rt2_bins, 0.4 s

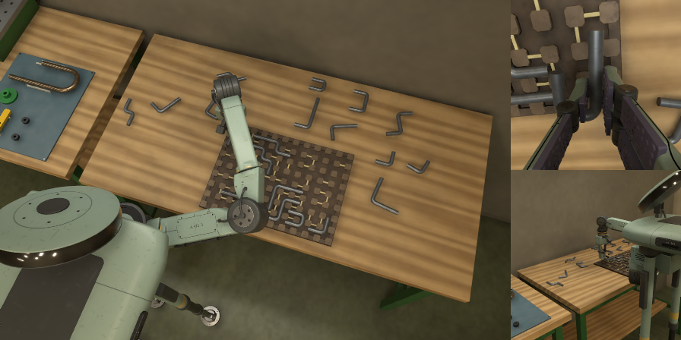R 664 -161 68, 0 0 -100, 12 99 0, 13. Base. Camera 46 -476 1332, 36 15 -92, 30 -95 -3

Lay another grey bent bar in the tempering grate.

0 122 131 117 128 128 148 254 128 128 128
